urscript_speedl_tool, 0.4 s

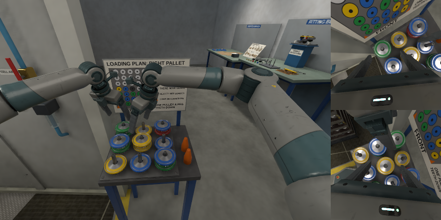R -123 393 512, -31 94 15, 44 0 90, 108. L -238 391 576, 12 94 33, 94 0 -34, 108. Base. Camera 562, 0 53 85, 100 0 0

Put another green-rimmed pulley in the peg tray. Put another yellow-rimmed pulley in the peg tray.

speedl(in_tool([-0.041, 0.007, 0.126, 0.00, 0.00, 0.00]), a=5) # right
rq_move(39) # right
speedl(in_tool([0.026, -0.037, 0.161, 0.00, 0.00, 0.00]), a=5) # left
rq_move(41) # left
set_base([0.000, 0.000, 0.000])
